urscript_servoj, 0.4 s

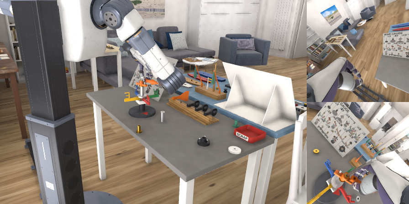R joints 23 32 -52 130 2 -104 69, 428 -138 215, 0 -3 -100, 97 -26 1, 10, tips 15 34 124, 24 60 125, 6 58 125, -10 43 56, -22 41 51. L joints 49 102 -26 128 85 -75 57, 419 402 513, 5 -13 -99, -94 -35 0, 0, tips 15 -38 125, 16 -56 126, 6 -44 74, -10 -40 66, -22 -39 59. Torso joints 810. Base. Camera -752 -812 598, 82 44 -36, 47 -88 0
servoj([0.3971, 0.5648, -0.9127, 2.2605, 0.0396, -1.8188, 1.2084]) # right
rq_move(228) # right
set_thumb([0.015, 0.034, 0.124]) # right
set_index([0.024, 0.060, 0.125]) # right
set_middle([0.006, 0.058, 0.125]) # right
set_ring([-0.010, 0.043, 0.056]) # right
set_little([-0.022, 0.041, 0.051]) # right
servoj([0.8572, 1.7729, -0.4572, 2.2360, 1.4881, -1.3130, 0.9907]) # left
rq_move(255) # left
set_thumb([0.015, -0.038, 0.125]) # left
set_index([0.016, -0.056, 0.126]) # left
set_middle([0.006, -0.044, 0.074]) # left
set_ring([-0.010, -0.040, 0.066]) # left
set_little([-0.022, -0.039, 0.059]) # left
set_torso([0.810])
set_base([0.000, 0.000, 0.0000])

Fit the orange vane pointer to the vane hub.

servoj([0.4002, 0.5735, -0.9315, 2.2485, 0.0382, -1.8012, 1.2263]) # right
rq_move(255) # right
set_thumb([0.016, 0.044, 0.121]) # right
set_index([0.023, 0.055, 0.124]) # right
set_middle([0.006, 0.054, 0.123]) # right
set_little([-0.021, 0.041, 0.052]) # right
servoj([0.8573, 1.7744, -0.4593, 2.2364, 1.4882, -1.3105, 0.9905]) # left
rq_move(254) # left
set_thumb([0.014, -0.039, 0.124]) # left
set_middle([0.006, -0.044, 0.075]) # left
set_ring([-0.010, -0.041, 0.066]) # left
set_little([-0.021, -0.039, 0.059]) # left
